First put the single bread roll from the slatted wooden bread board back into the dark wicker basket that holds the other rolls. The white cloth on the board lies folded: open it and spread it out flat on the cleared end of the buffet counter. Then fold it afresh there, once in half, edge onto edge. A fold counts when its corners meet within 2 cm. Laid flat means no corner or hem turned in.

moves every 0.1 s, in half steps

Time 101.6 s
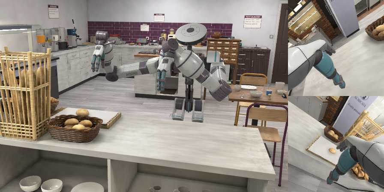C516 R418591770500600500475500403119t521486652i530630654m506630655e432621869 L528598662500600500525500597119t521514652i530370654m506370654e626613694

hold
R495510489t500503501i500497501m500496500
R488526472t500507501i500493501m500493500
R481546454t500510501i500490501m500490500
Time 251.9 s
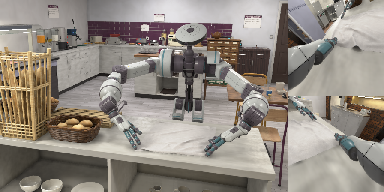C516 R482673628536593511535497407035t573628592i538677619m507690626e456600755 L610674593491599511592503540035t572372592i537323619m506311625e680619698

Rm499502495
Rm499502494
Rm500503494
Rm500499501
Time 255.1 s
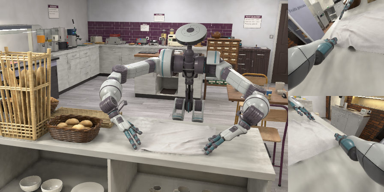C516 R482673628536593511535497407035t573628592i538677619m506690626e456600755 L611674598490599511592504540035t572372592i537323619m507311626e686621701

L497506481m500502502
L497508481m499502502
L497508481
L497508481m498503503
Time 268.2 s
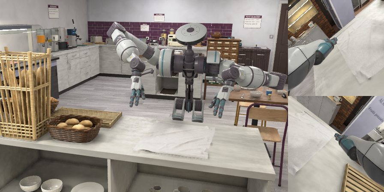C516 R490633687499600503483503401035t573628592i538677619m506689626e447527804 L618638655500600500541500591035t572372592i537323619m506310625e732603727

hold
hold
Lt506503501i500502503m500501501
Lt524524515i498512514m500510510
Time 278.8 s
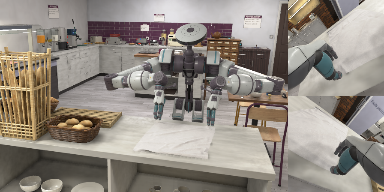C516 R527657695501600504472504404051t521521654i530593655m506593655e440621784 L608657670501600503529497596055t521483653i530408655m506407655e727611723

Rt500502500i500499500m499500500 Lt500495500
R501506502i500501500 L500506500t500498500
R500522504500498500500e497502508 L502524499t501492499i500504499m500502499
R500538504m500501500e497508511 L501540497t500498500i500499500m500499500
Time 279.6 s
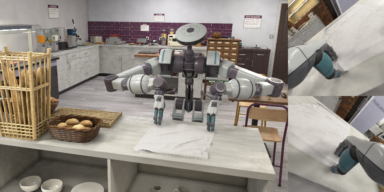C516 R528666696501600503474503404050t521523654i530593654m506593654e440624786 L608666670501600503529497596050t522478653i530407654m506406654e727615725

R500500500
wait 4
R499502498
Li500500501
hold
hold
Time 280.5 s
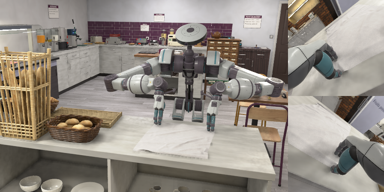C516 R528666696501600503474503404049t521523654i530593654m506593654e440624786 L608666670501600503529497596050t522478653i530407655m506406654e727615725

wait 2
R500502500 L500504500i501499500
R500504500
hold
Li500499499
Rt500502499 Li500502499
R500506500t500502500 Li500501500
Rt500506499i500497500m500498500 L500504500t500494500i500505500m500502500
R500504500t501511498i500494499m500497499 Lt501487498i499508499m500504499
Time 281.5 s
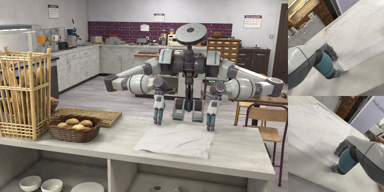C516 R528666696501600503474503404045t521527653i530592654m506592654e440624787 L608666670501600503529497596046t522475653i530409654m506407654e727615725

Rt501517497i500489499m500494499 Lt501481497i499513498m500506499
Rt500496501i500500501m500499501 Lt500502500i500498500m500501500
Rt499493502i500503501m500501501 Lt499506501i500496501
R500504500t499492502i500503501m500501501 L500502500t499509502m500500501
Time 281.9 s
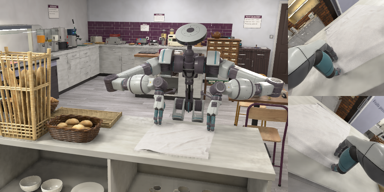C516 R528666696501600503474503404038t522530653i530587654m506589654e440624786 L608666670501600503529497596037t522469652i530414654m506410654e727615725

Rt500503500i500498500m500499500 L499504498i500497501m500499501
Rt501511498i500493499m500497499 Lt500498501i500502501m500503501
Rt501518496i500489498m500494499 Lt500497500i500500501m500501500
Ri500490498 Lt501489498i500505499m500503499
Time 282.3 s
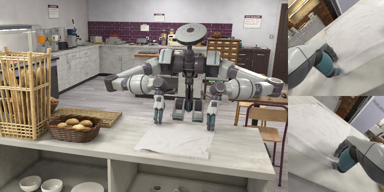C516 R528667696501600503474503404021t522541651i530580653m506585653e440624787 L608666670501600503529497596036t522470653i529414655m506412654e727615725

Lt501482496i500510498m500506499
Rt500505499i500496499m500497499 Lt501482495i500511497m500506498
Rt500501500i500498500m500498500 L500502500t501487497i500508498m500505499
R500504500t500498502i500501501 Lt500494499i500504499m500503500
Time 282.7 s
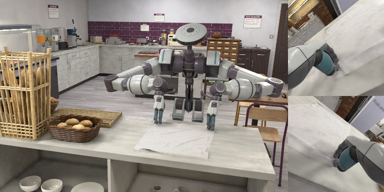C516 R528667696501600503474503404010t522547650i530575652m506582652e440624786 L608667670501600503529497596009t523451649i529425652m506418653e727615725

Rt500495502m500500501 L500502500t500501501i500500501
Rt499494502i500503501 Lt499505502
Ri500503501m500500501 Lt499506503i500498502m500500501
R499506498t499496501i500503501 L500504500t499506502i500497501
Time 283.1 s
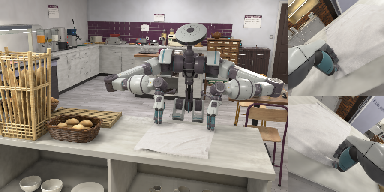C516 R528667696501600503474503404016t522542652i529576653m506581653e440624786 L608667670501600503529497596012t522456651i529425653m506420653e727615725

Rt500497501i500503501 Lt500505502
Rt500497501m500501501 Lt500503501i500497501m500501501
R500504500i500504501 Lm500500501
Lt500502500
Ri500504501 Lt500503501i500496502
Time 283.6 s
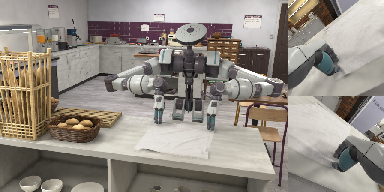C516 R528667696501600503474503404020t521539653i529577653m506581654e440624786 L608666670501600503529497596016t522459653i529424653m506421654e727615725

R499506498i500501501m500498501 Lt500503501i500497502m500501501
Rt500503500i500502501m500500501 Lt500500501i500497501m500499501
Rt501510498i500497500m500498500 L501504497t500494499i501500500m500501500
Rt502518495i500492498m500496499 Lt500492498i500502499m500502499
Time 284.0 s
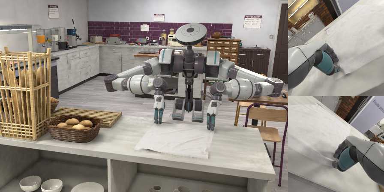C516 R528667696501600503474503404013t522544652i529576653m506579654e440624786 L608666670501600503529497596016t522459653i530424654m506421654e727615725

R500504500t502516495i500491498m500495499 Lt501489497i500505499m500504499
R500504500t501511496i500493498m500496499 L500504500t501489497i500506499m500504499
Ri500496499m500497500 Lt501488496i500508498m500504499
Rt500505499m500498500 Lt501490497i500507498m500504499
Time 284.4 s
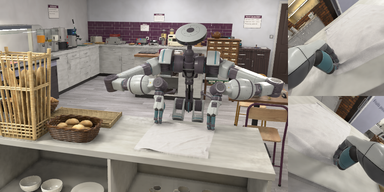C516 R528667696501600503474503404000t523555649i529570652m506574653e440624786 L608667670501600503529497596000t522448650i530430653m506426653e727615725

R500504500i500496499 L500504500t501492497m500504499
Rt500505499i500495499m500498500 Li500506498
Rt500505499 Lt501493498
Rt500506498i500494498
Rt501507498m500498500 Lt501492497i500507498m500501500
R500506500i500493498 Lt501491497i500508498
Lm500502500
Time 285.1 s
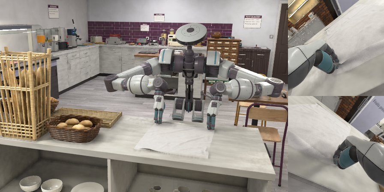C516 R528667696501600503474503404000t522556650i530570653m506571653e440624787 L608667670501600503529497596000t522447650i530430653m506430652e727615725

Rt501507497m500498499
R500504500t501508497i500493498 Lt501490497i499508497
Li499509497m500501500
hold
Ri499492497 Lt501490496m500501500
Li500510497m500502500
Lt501489496
hold
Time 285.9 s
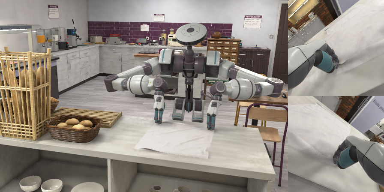C516 R528667696501600503474503404000t522556650i529569653m506569652e440624787 L608666670501600503529497596000t522446651i530431654m506432652e727615725

L500506500501500497500
Li499510496
Lt502489496m500502499
L500506500
R501492497 L499492498
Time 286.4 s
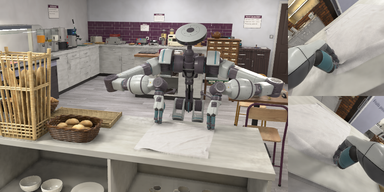C516 R528667696501600503474503404000t522556650i529569653m506569652e440624787 L608666670501600503529497596000t521446651i530431654m506432652e727615724

R499472494 L496474497
R500454491 L494456496
R501444493 L495446498
R502436495t499490504i501505502m500505503e502468481 L497436499
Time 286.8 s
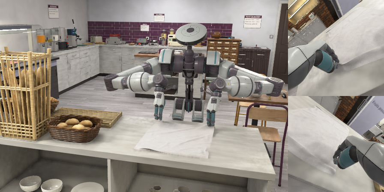C516 R528659694501600503474504404000t522556650i529570653m506569652e440622784 L607659669501600503529496596000t521446651i530430654m506432652e726613723

R502446495498500501500t499493504i501501502m500501503 L497448499500498500500
R501476497t499496503i500499501m500499502
Rt500502501i500496500m500496500 L500500500500500500500
R499502498i500494500m500495500
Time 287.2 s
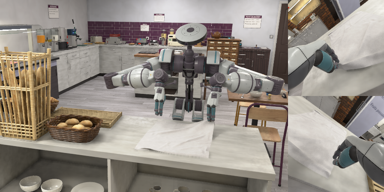C516 R528652694500600503474503404000t521550653i530570654m506569654e440618782 L607652669501600503528497596000t521446651i530430654m506432652e726610722

Rm500495500 L500500500
Rt500503499i500498499m500499500
Rt501509497i499495498m500498499
R500500500t502514495i499492496m500497498
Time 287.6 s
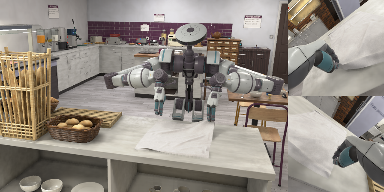C516 R528652694500600503474503404000t521552653i530567655m506566654e440618782 L607652669501600503528497596000t521446651i530430654m506432652e726610722

Rt502514495i499491497
R503510505498502501500t501505497i500497498m500503499
R505520513498506501500t501486501i501513501m500517502
R507528519498508501500t500472501i501523501m500523503
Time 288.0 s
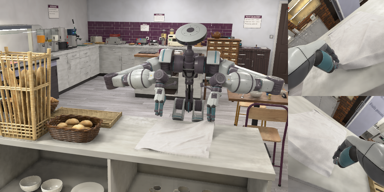C516 R528653694500600502472502404000t521554652i530568654m506566653e440619783 L607652669501600503528497596000t521446651i530430654m506432652e726610722

R507528519497508499500t501474502i500519501m500524501
R505530515496508502500t500479500i500516500
R503530510498506501500
R503528505
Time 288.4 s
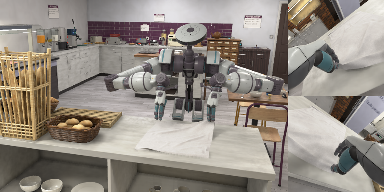C516 R529659698500600500467500406045t521526654i530590655m506592655e441623784 L607652669501600503528497596000t521446651i530430654m506432652e726610722

R501528502t500498500
R501528502
R500524500
R500516500e499500503
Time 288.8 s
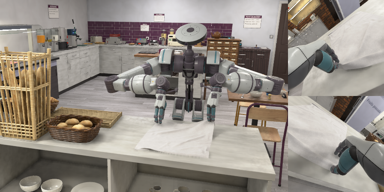C516 R529665698500600500466500406050t521522653i530593655m506593654e441626785 L607652669501600503528497596000t521446651i530430654m506432652e726610722

hold
hold
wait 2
R500502500i500500499
R500506500
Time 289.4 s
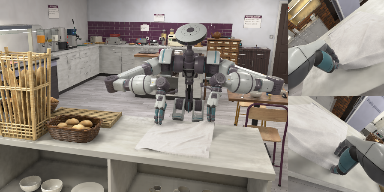C516 R529666698500600500466500406050t521522653i530593655m506593654e441625785 L607652669501600503528497596000t521446651i530430654m506432652e726610722

R500506500
R500508500i499500500
hold
R500506500t500503500i500498501m500498501
Ri500499500m500499500
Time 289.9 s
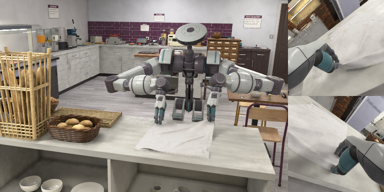C516 R529666698500600500466500406049t521523653i530593655m506592654e441626785 L607652669501600503528497596000t521446651i530430654m506432652e726610722

Rt501511498i500495499m500497499
Rt501517497i500490498m500495499
Rt502519496i500489498m500494499
Ri500491499m500495500
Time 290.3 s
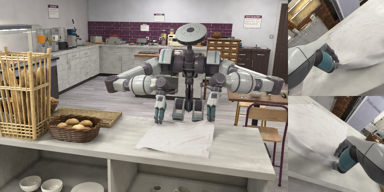C516 R529667698500600500466500406024t523540650i530583653m506586653e441626785 L607652669501600503528497596000t521446651i530430654m506432652e726610722

Rt500506499i500494500m500496500
R501504502t499499501i500498500
R501506502t499495502i500501501
Rm500499501
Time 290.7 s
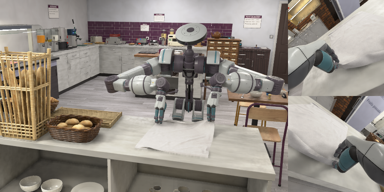C516 R529667698500600499466499406020t522541651i530580653m506583653e441626785 L607652669501600503528497596000t521446651i530430654m506432652e726610722

Rt499495502i500503501
Rt500496501i500503501
Rt500497501
Rt500495501i500503501m500501501
Rt500493501i500504501m500503501
R500506500t500493501i500505501
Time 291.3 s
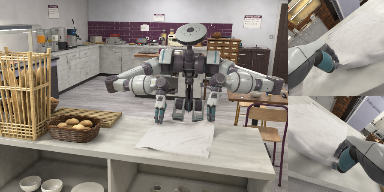C516 R530667698500600500466500406026t522536652i530581654m506583654e441626785 L607652670501600503528497596000t521446651i530430654m506432652e726610722

Rt500493501m500503501
Ri500505501m500503501
Rt500500501i500500501m500500501
Rt500505500i500499500m500499500
Rt501512498i500494499m500497499
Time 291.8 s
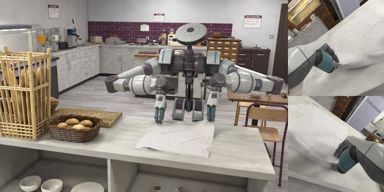C516 R530666698500600500466500406032t522532653i529584654m506584654e441626785 L607652670501600503528497596000t521446651i530430654m506432652e726610722

R500506500t501517496i500491498m500495499
Rt501517496i500490498m500494499
Rt501511497i500492498m500495499
R500504500t500505499i500496499m500497500
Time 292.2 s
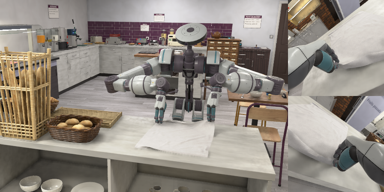C516 R530667698500600500466500406005t523550649i529574652m506577653e441626785 L607652669501600503528497596000t521446651i530430654m506432652e726610722

R498504501t500499501i500500501
R500504500t499494502i500503501m500500501
R500506500t499493502i500503501
Rt499494502i500504501
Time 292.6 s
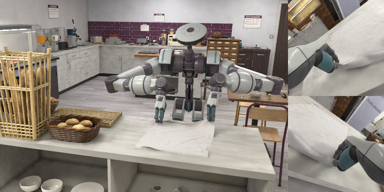C516 R530667698500600500466500406007t522547650i529573652m506576653e441626785 L607652670501600503528497596000t521446651i530430654m506432652e726610722

Rt499495502i500504502
hold
Rt500495502m500502502
R500506500m500500502
Rt500497501m500501501
Rt500505499i500497500m500499500
Rt501511497i500493498m500497499
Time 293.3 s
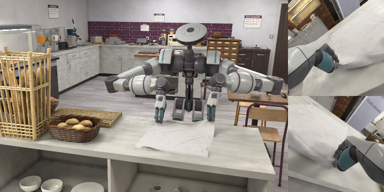C516 R530667698500600500466500406012t522543652i529575654m506576654e441626785 L607652669501600503528497596000t521446651i530430654m506432652e726610722

R498506501t501515495i500491497m500496498
Rt501512496i500492497m500496498
hold
hold
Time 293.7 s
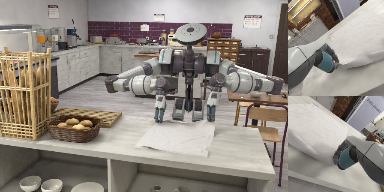C516 R529667698500600500466500406000t522556649i529569652m506571652e441626786 L607652669501600503528497596000t521446651i530430654m506432652e726610722

R500504500t501504499i500496499m500499500
Rt501505499
R500506500i500495499m500499500
Rt502506498m500498500
Ri500494499
R500506500t502507498m500498500
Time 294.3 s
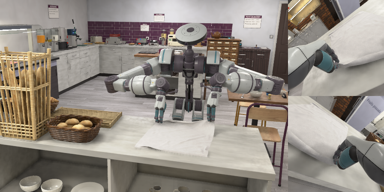C516 R529667698500600500466500406000t522555649i530568652m506570652e441626786 L607652670501600503528497596000t521446651i530430654m506432652e726610722

Ri500494498m500498500
R502506499
Rt502509497i499493498m500497499
hold
R500504500
Ri500493497
Rm501497499
hold
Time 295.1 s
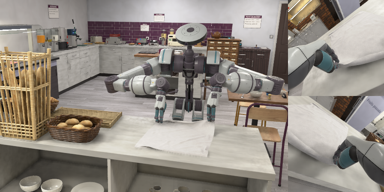C516 R530667698500600500466500406000t521555650i529568653m506569653e441626786 L607652669501600503528497596000t521446651i530430654m506432652e726610722

hold
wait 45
R500490500 L500498500
R499476498 L500494500
R500466496 L501490502
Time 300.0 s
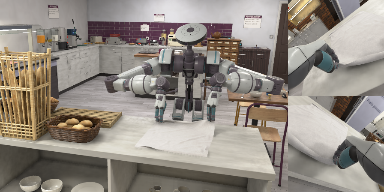C516 R529665698500600500466500406000t522555650i530568653m506569653e441625785 L607651669501600503528497596000t521446651i530430654m506432652e726610722

R500462496 L499490503
R500462496 L499490503
R500462496 L499486503
R500454496500498500500e498472487 L501474502
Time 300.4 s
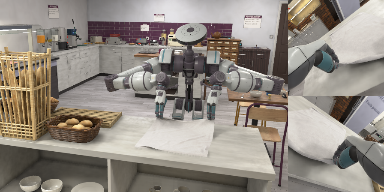C516 R529657697500600500466500406000t522555650i530568653m506569653e441622783 L607649670501600503528497596000t521446651i530430654m506432652e725609722

R497442495500496500500 L501460502498498501500
R497428495501494502500 L502442504
R499414494501494502500 L500428504498498501500
R500400491500494500500 L501416506498498501500e495464491
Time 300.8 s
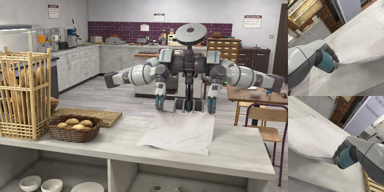C516 R529642696499600500470500405000t522555650i530568653m506569653e441615780 L607637671500600502527498596000t521446651i530430654m506432652e725606721

R498394492502494499500 L502412508498498501500e495460491
R499390498502494499500 L503406510e492460488
R502392504500494500500 L502404513499498498500e487462484
R503392505 L503400514e488456486
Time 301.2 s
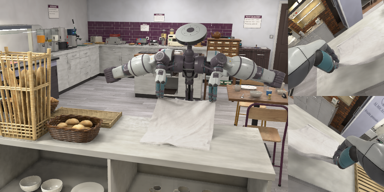C516 R529619696500600500474500403000t522555650i530568653m506569653e441604775 L608618673500600500526500597000t521446651i530430654m506432652e723597718

R502392508 L504398516
R503392514 L505396518500500500500
R505392518e509432482 L505396518
R505392515e505408493 L506396520
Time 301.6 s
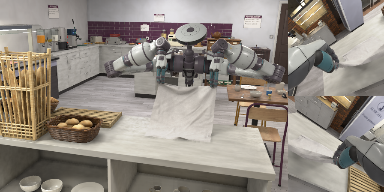C516 R530596698500600500475500403000t522555650i530568653m506569653e443592771 L609596677500600500525500597000t521446651i530430654m506432652e720588716

R504392516e503394505 L506396520
R505392518e502382521 L504394521e480448488
R506394520e501376533 L505398522e481440489
R504402521e503384541 L506406524e491428505
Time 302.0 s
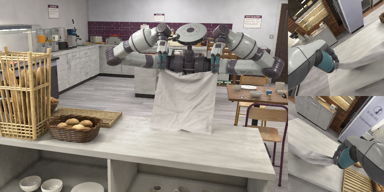C516 R531573702500600500475500403000t522555650i530568653m506569653e444567774 L610573681500600500525500597000t521446651i530430654m506432652e716577714

R505416522e505402540 L506418524e503424519
R506422524e507412541 L506422524e509418527
R506426526e510428533 L508428525e510420533
R506432524e512450519 L508434525e512426537
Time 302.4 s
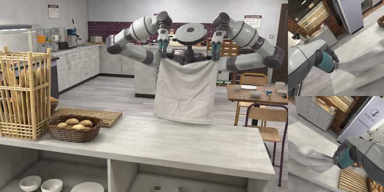C516 R532555707500600500475500403000t522555650i530568653m506569653e446548782 L611557687500600500525500597000t521446651i530430654m506432652e717560719

R507440523 L507442523e508442529
R505452518 L505454518
R504466512 L502468513
R502484504 L500484504
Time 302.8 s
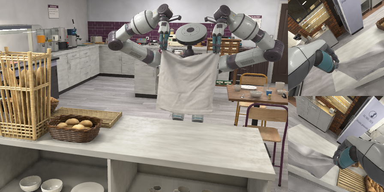C516 R533546711500600500475500403000t522555650i530568653m506569653e448542783 L613547691500600500526500597000t521446651i530430654m506432652e718551723

hold
hold
hold
L501500502
